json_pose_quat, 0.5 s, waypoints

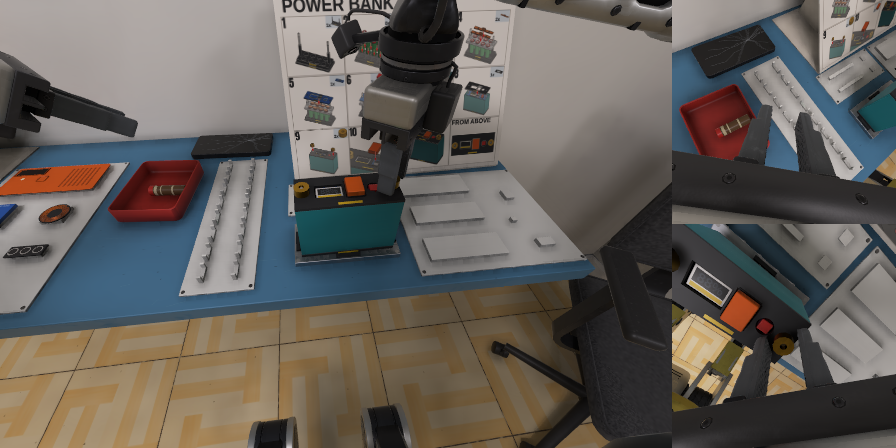R 380 -109 120, 0 0 -100, 80 -60 0, 28. L 452 221 174, 52 -51 -68, -70 -71 0, 25. Base. Camera 118 -9 329, 67 -7 -74, -11 -99 0
{"right": {"position": [0.380, -0.109, 0.120], "rotation": [0.001, 0.896, 0.445, 0.002], "gripper": 0.028}, "left": {"position": [0.452, 0.221, 0.174], "rotation": [0.150, 0.849, -0.347, 0.369], "gripper": 0.025}, "base": [0.000, 0.000, 0.000]}

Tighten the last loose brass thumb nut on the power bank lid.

{"right": {"position": [0.379, -0.109, 0.121], "rotation": [0.002, 1.000, 0.024, 0.001], "gripper": 0.015}, "left": {"position": [0.452, 0.221, 0.175]}}
